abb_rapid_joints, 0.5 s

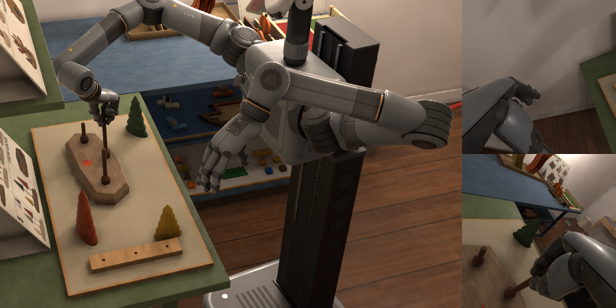R joints 96 70 -104 83 -72 110 -4, 490 -307 185, 1 0 -100, -87 -49 -1, 1, tips 17 38 123, 24 55 125, 6 55 124, -14 43 56. L joints 67 130 -29 140 109 -76 59, 417 315 417, 0 0 -100, -96 -28 0, 96, tips 17 13 122, 29 -106 123, 6 -107 125, -18 -107 121. Torso joints 627. Camera 964 1305 1297, -40 -70 -59, -89 46 5
T_ROB_R: MoveAbsJ [96.5,69.8,-104.3,82.5,-71.9,110.0,-3.5], vmax, fine, tool0;
T_ROB_R: g_MoveTo 1.1;
T_ROB_R: Set_thumb [16.8,37.7,123.4];
T_ROB_R: Set_index [24.2,55.2,124.6];
T_ROB_R: Set_middle [5.6,55.4,123.9];
T_ROB_R: Set_ring [-13.6,43.2,56.1];
T_ROB_L: MoveAbsJ [66.5,129.8,-29.1,139.8,109.0,-75.5,58.9], vmax, fine, tool0;
T_ROB_L: g_MoveTo 96.0;
T_ROB_L: Set_thumb [16.9,12.6,122.0];
T_ROB_L: Set_index [29.1,-106.0,123.5];
T_ROB_L: Set_middle [5.6,-106.9,124.6];
T_ROB_L: Set_ring [-18.0,-107.0,121.0];
Set_torso [626.7];

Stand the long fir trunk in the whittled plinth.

T_ROB_R: MoveAbsJ [88.5,77.1,-103.1,76.7,-44.3,98.7,42.9], vmax, fine, tool0;
T_ROB_R: g_MoveTo 0.0;
T_ROB_R: Set_thumb [19.3,57.4,115.8];
T_ROB_R: Set_index [23.3,46.2,120.6];
T_ROB_R: Set_middle [5.6,48.4,119.9];
T_ROB_R: Set_ring [-13.5,43.3,56.1];
T_ROB_L: MoveAbsJ [66.6,129.9,-29.2,139.7,109.1,-75.5,58.8], vmax, fine, tool0;
